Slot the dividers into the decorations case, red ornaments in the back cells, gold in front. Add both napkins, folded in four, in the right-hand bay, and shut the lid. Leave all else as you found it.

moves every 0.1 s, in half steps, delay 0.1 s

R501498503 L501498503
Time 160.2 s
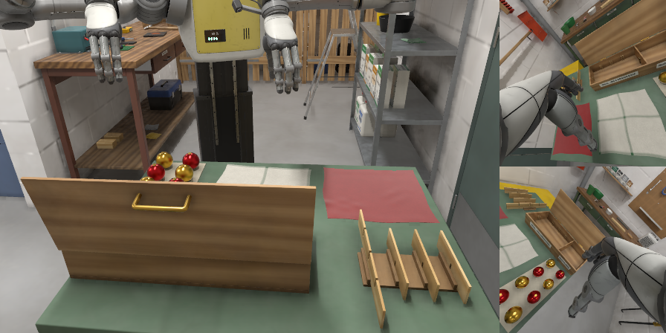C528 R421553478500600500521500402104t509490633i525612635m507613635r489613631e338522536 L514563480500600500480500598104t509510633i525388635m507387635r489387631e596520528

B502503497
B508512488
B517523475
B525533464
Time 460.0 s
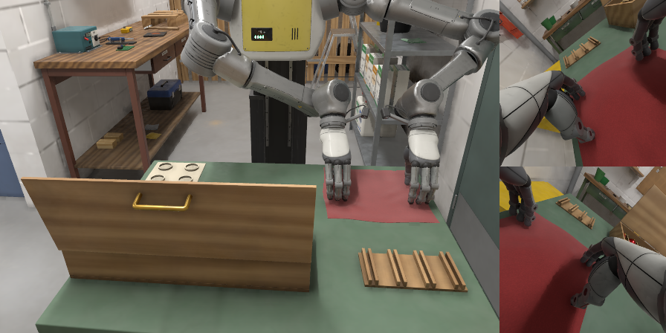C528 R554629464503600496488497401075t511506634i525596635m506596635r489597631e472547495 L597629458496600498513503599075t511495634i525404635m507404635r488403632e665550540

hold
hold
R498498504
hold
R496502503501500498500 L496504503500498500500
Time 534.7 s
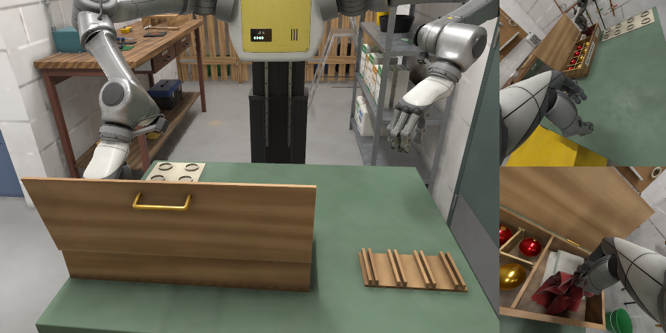C528 R429612413500600500468500405000t516538635i526552635m506555637r488551632e403524513 L587593453500600500586500552050t513482634i525416635m506416635r489416631e664519529

R496504494t506543477
R497504492t506544477
R499504493t506544477e517504488
R499504493t506544477
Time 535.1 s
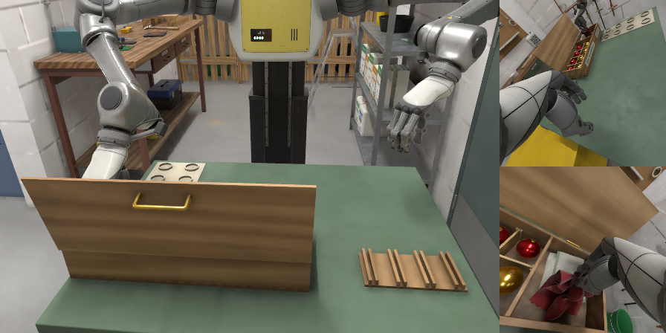C528 R429613411500600500468500405000t516538635i526552635m506555637r488551632e404525511 L587593453500600500586500552050t513482634i525416635m506416635r489416631e664519529

R497504492t506544477
R497506492t506544477
R497502492t506544477
R499504493t506543477
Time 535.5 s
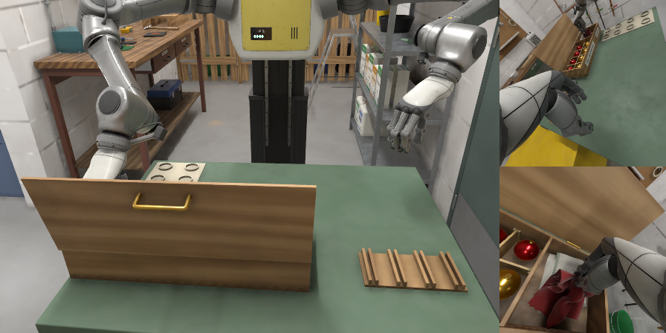C528 R429614409500600500468500405000t516538635i526552635m506555637r488551632e406526510 L587593453500600500586500552050t513482634i525416635m506416635r489416631e664519529

R498504495t506543477
R498502495t506544477
R497500496t506544477
Rt506544477
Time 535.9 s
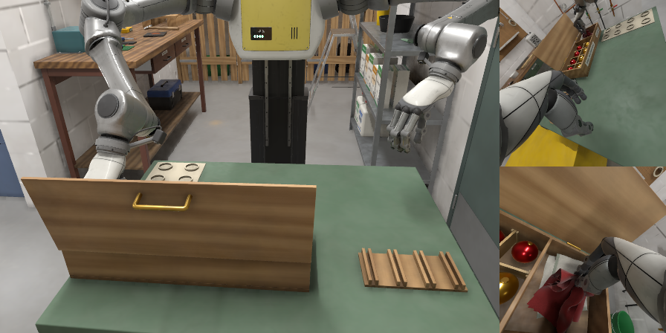C528 R429615407500600500468500405000t516538635i526552635m506555637r488551632e408527509 L587593453500600500586500552050t513482634i525416635m506416635r489416631e664519529

Rt506544477
Rt506544477
Rt506544477
R498502504t506544477
R498508504t506544477
R501510503t506544477
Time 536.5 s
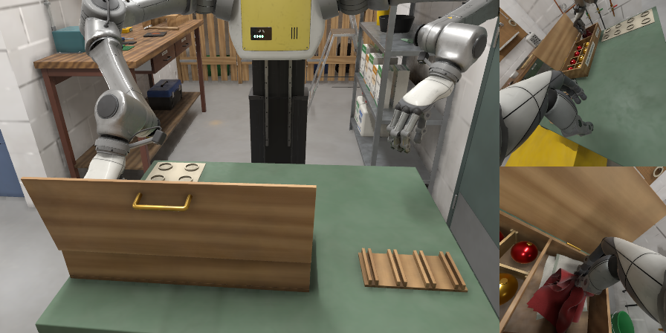C528 R428615407500600500468500405000t516538635i526552635m506555637r488551632e408528509 L587593453500600500586500552050t513482634i525416635m506416635r489416631e664519529

R501510503t506544477
R498510504t506544477
R498510504t506544477
R498510504498500499500t506544477
